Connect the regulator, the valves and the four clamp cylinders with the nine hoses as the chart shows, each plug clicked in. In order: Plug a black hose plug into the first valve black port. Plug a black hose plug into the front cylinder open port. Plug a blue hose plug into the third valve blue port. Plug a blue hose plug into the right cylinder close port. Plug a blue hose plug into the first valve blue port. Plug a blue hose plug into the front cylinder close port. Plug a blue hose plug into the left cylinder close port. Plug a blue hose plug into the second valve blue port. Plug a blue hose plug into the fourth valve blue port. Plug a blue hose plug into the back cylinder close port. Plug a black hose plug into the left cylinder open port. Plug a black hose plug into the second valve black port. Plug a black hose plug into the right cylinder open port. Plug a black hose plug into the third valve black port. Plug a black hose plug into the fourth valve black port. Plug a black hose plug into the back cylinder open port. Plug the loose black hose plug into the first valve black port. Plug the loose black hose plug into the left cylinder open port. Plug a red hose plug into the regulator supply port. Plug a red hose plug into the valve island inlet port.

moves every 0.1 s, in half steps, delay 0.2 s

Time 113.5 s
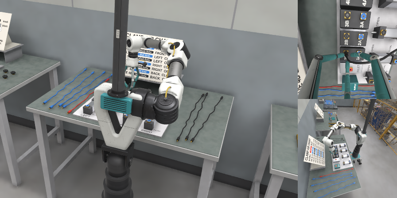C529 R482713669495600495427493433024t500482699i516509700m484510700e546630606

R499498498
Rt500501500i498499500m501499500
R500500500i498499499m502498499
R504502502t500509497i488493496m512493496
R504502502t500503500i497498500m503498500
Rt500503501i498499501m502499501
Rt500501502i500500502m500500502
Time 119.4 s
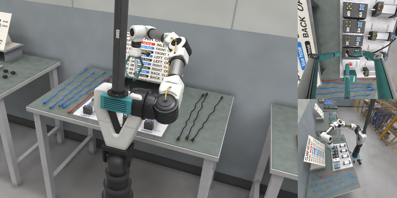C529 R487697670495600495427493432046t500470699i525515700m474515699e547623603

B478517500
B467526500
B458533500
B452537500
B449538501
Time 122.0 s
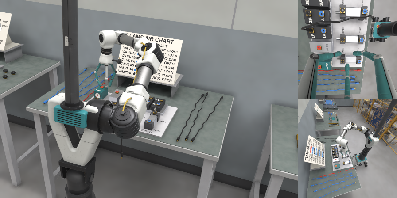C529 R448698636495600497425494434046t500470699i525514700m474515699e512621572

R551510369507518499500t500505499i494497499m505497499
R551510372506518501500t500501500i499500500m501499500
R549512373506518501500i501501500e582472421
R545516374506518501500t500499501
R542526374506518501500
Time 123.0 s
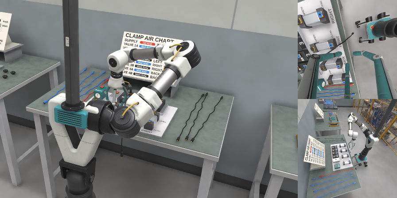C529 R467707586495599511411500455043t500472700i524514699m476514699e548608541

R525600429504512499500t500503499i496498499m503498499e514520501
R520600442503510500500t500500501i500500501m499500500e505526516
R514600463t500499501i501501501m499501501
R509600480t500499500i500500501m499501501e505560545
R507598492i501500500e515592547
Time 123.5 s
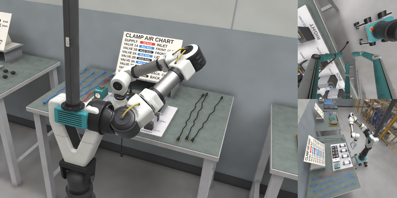C529 R474726570496599515407502464034t500476699i520512699m479512698e551612540

R504598499e527618543
R502598506502500499500
R499598508t500499501i499500500e530638530
R498584510t500503499i493497498m505497498e524620520
R499568506t500501500i499500500m501499500e525606505
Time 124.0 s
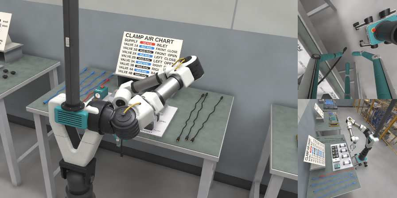C529 R476747568496599514406501465037t500475699i522512700m478513699e554629549

R503542503e514560499
hold
hold
hold
hold
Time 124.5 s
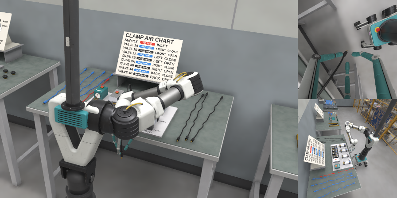C529 R476761569496599515406502465035t500476699i520512699m480512699e557647553

R498502504
R499508508t500501500i499499500m501500500
R500518516t500504500i495497499m505497499
R501524520t500501500i498499500m501499500
R500524523t500503499i496498499m503498499
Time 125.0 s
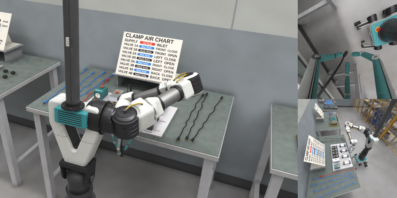C529 R476761570496599515406502465034t500476699i520512699m480512699e557648553

R501520520t500510497i487493496m512493496
R500514516t500503501i498499501m502499501
R499508508t500506499i492495498m508495498
Rt500497502i506503503m495503503
R498500501i505502501
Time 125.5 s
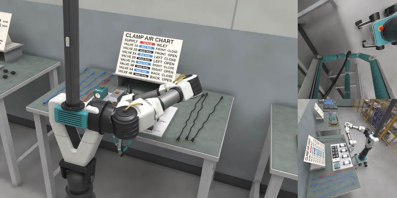C529 R477766574496599515406502465016t500484699i511507698m488507698e556651554

hold
Rt500500501i501501500m499501500
Rt500501500
Rt500506500i496498500m505497500
Rt500506499
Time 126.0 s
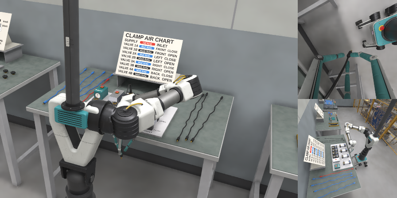C529 R477766575496599515406502465022t500482700i515509699m485509700e556651554

Rt500506500i496498500m504497500
Rt500504500i496498500m504498500
Ri496498500
Rt500505498i494496498m507496497
Rt500508497i491495496m510494496
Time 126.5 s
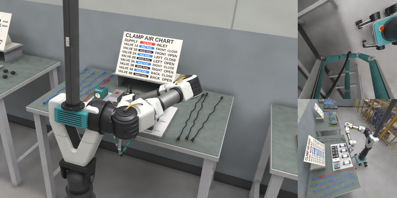C529 R477766575496599515406502465008t500490700i510506699m491505700e556651554

hold
hold
Ri494496498
hold
hold
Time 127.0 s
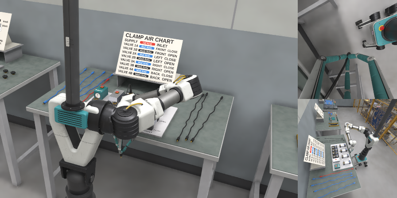C529 R477766575496599515406502465003t500492699i507504698m492504699e556651554

R498478494502498499500
R496454488502494499500t500504499i497498499m505497498e509468485
R494420479503486497500e510442477
R493394472506480498500e517424463
R498376468507476497500e525416449
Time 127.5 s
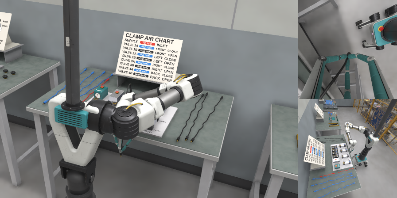C529 R477763574496599516407502463004t500492699i507504698m492505699e557650553

R504370466507472497500e531416431
R513370472509468495500e537422416
R520376474511462494500e544434402
R526380481511458494500t500505499i496498499m506496498e550450390
R530386486511456494500t500504499i497498499m505497498e554468382
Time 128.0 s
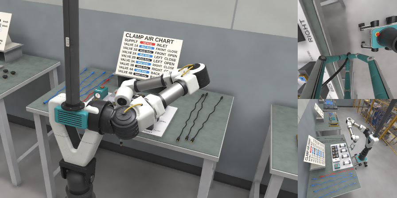C529 R478738569495598521416507447004t500492699i507504698m492505699e560633543

R533400496507456497500e552490383
R533416506506454498500m506496498
R534436516503454497500
R533452525503452497500i498498499m505497498
R531462532502452499500t500503499
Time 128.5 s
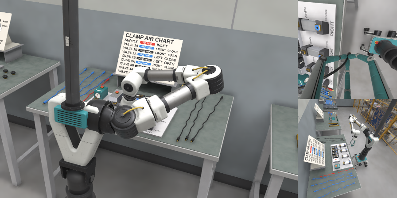C529 R484717567491596525437513424004t500492699i507504698m492505700e570626521

R533470535502452499500t500502499i499499500m504498499
R536474535500452500500m503498499
R537476537500452500500i500499500
R536476535502452499500
R534474532502452499500
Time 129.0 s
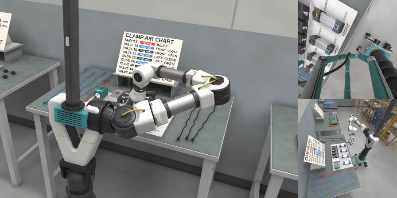C529 R491710574483596521466514407004t500492699i507504699m492505700e576632511

R531474529502452499500i499499500m504498499e507514484
R530474527500452500500t500503499e505510491
R526476533502452499500
R521480539500452500500
R516486546502452499500m503498499
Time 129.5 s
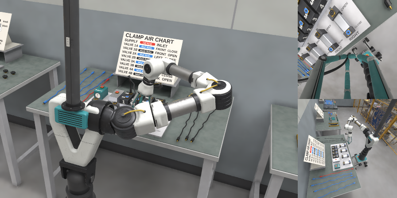C529 R498705580477596514499514401004t500492699i507504699m492504700e578636508

R513492551500452500500t500502500
R510494554502452499500i501500500m502499499
R507496553500452500500
R504496553503452500500
R506498552500452500500e482502551
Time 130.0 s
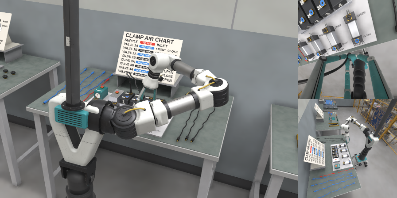C529 R502703589474596506532514407005t500492700i508505699m492505700e576636515

R507498553502452499500e479502553
R507498553502452499500e476502556
R503498554502454499500e473504558
R500498554502454499500e468504562
R497496554500454500500e465502562
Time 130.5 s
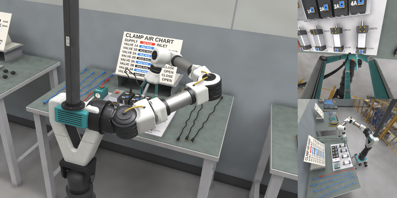C529 R504703599473596498559514421005t500492700i508505699m492505700e572637527

R493494552500452500500
R488498548500452500500
R481500549502452499500
R471502547503452500500
R464504547502452499500
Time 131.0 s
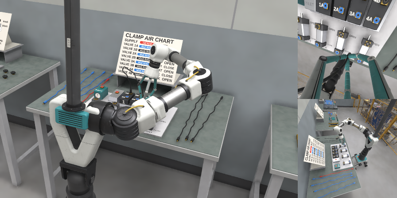C529 R504703611476596488584515448005t500492700i508505699m492505700e564637540

R459504548502452499500
R456504551502452499500
R458504550500454500500
R462506546500458500500
R471510537500464500500
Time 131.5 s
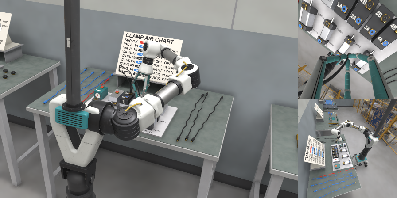C529 R497704621481596481597515480005t500492700i508505699m492505700e553638554

R477514526502470499500
R485516517502480499500
R492514509502488499500
hold
hold
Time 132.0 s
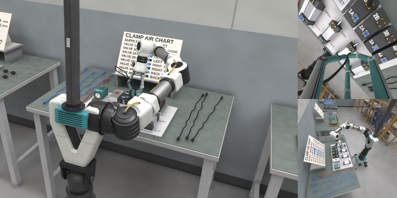C529 R492707627486596477599515502005t500492700i508505699m492505700e543640563

hold
R496498498
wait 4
R496498498t500501499
hold
hold
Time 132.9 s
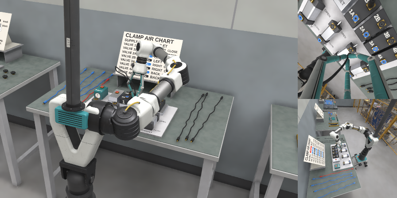C529 R492708627487596477599514503005t500492700i508505699m492505700e542640564

Rt500502500i498499500m503498499
Rt500504499i496498499m505497498
Rm506496498
Rt500503499i497498499m505497498
Rt500502499i498499499m504497498
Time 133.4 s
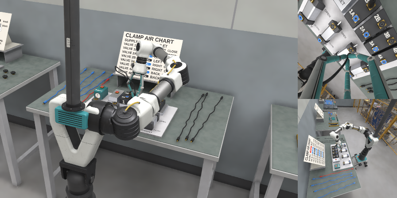C529 R492708627487596477599514503004t500493700i508505699m492505700e542640564

Ri499499500m503498499
hold
Rt500501500
R497500497503500503500i499500500m502498499
R499506496506500508500
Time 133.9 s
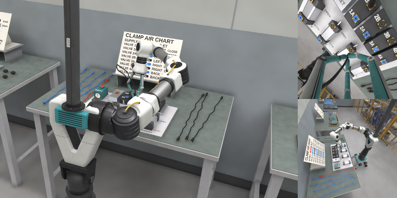C529 R492708627487596477599514503005t500492699i508505699m492505700e542640564

R499510493509500511500m502499499
R499514493510500512500
R498514494508500509500
R497512497
R497508500
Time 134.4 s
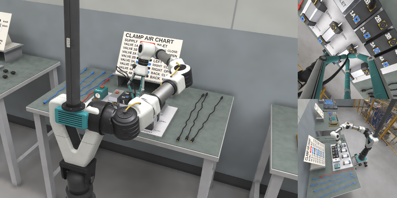C529 R492710627481596482598520504005t500492700i508505699m492505700e546642562

hold
hold
R496500498
hold
hold
hold
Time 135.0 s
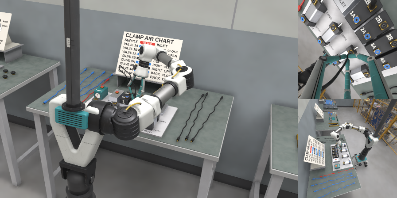C529 R492712627480596483598521504005t500492700i508505699m492505700e548644561

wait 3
R499498498
hold
R499500498
R497504500
R497504500
R499504498
R499502498
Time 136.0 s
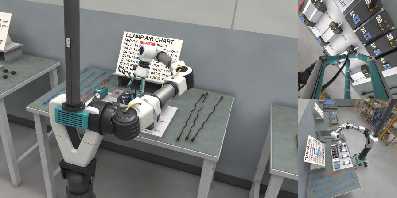C529 R492712627480596483598521504005t500492700i508505699m492505700e548644560

R497502497
hold
hold
hold
hold
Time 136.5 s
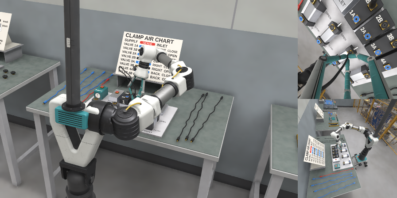C529 R492713627480596483598521504005t500492700i508505699m492505700e548645561

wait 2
R497502500
R497506500
R497510500
R497510500
R500510500
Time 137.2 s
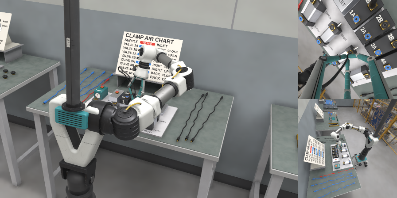C529 R492713627480596483598521504005t500492700i508505699m492505700e548645561

R499510498
R499510498
R497512497
R499514498
R499514498
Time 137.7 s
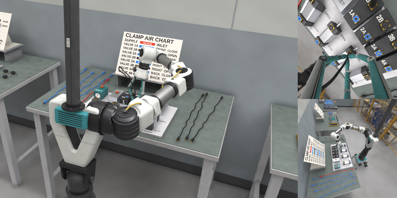C529 R492715627479596483598522504005t500492700i508505699m492504699e548646561

Ri499499500
R497510497t500503499m504499499
Rt500504499i498498500m505498499
Rt500505498i497498499m506498499
Ri496498499
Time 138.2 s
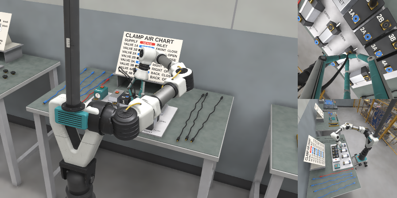C529 R492716627479596483598522504006t500491700i508505699m491504699e548646561

hold
Rt500506498i495497499m507497498
Rt500508498i493496498m509496497
Rm510496497
R499506498
R499502498m509496497
R499500498t500506498i494497499m508497498
R497496497i495497499m507498498
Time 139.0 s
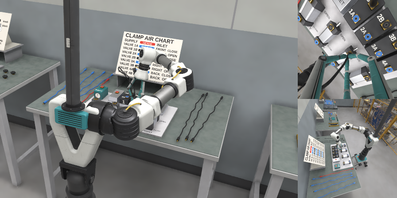C529 R492716627479596483598522504006t500491700i508505699m491503700e548646561

R497494497t500505498i496497499
R497492497t500504499i497498499m505498499
R499492498i498498499m504498499
Rt500503499
Ri498499499
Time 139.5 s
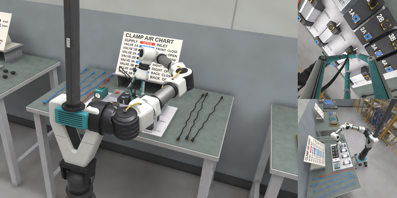C529 R492716627480596483598521504006t500491700i509505699m491504700e548646561

Rm503499499
Rt500502500i499499500
hold
hold
hold
hold
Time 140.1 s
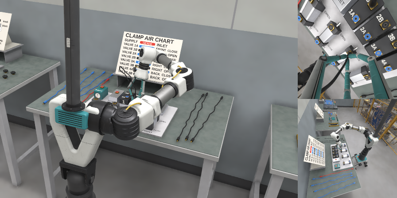C529 R492715627480596483598521504005t500492700i509505699m492504700e548646561

R497502500
R499506498
R499508498
R499512498
R499516498
R499520498
R499522498
R497522497
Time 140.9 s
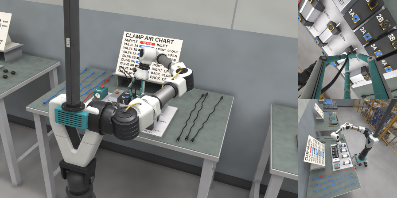C529 R492715627479596483598522504005t500492700i509505699m492504700e548646561

hold
hold
R499504498
hold
hold
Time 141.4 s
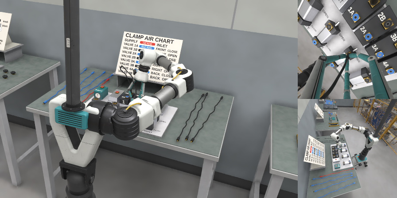C529 R492718627480596483598522504010t500490701i511507700m489504700e548648561

R497500500
R497498500
R497496500
R499496498
R499494498
R499492498
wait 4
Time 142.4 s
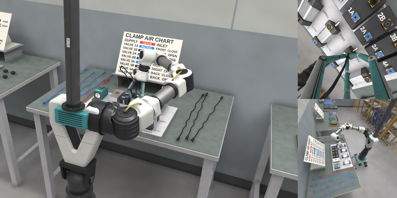C529 R492718627480596483598521504011t500490701i512507701m489504701e548647561

R497498500t500503499i497498499m504499499
R499500498t500501500i499499500m501500500
R497496497506500495500t500499500i501500500m499500500
R495492497511500488500t500499500i501501500m499501500
R493486495516500485500t500498500i502501500m498501500
R491484495515500483500t500498500i503502500m498502500
R492484493515500483500t500494499i505503499m496503499
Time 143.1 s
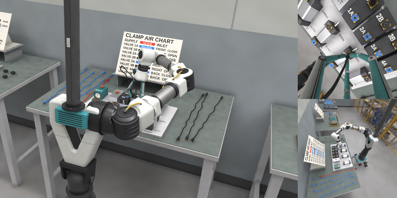C529 R492717627483598486598518505014t500488701i513508701m488505701e549646560

R494486492515498483500m497503499
R495488494510500487500t500497499i500500499
R496492495507500492500t500500499m500501499e499484496
hold
Ri499499500m501500500
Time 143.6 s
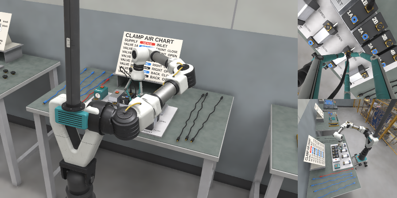C529 R492715627494600496600506507024t500482700i517510700m484508700e549640558

hold
hold
Rt500505500i495497500m505498500
Rm505497500
Rt500505500i495497500m505497500
